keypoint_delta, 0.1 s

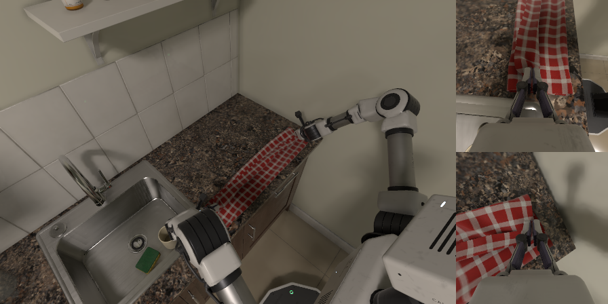R 337 878 863, -5 73 68, 90 -27 35, 3. L -83 884 445, 51 59 62, 77 0 -64, 2. Camera 1835, -3 76 64, 100 3 0

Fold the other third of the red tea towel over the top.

R500500500496501498504499501 L504492494500500500508500495
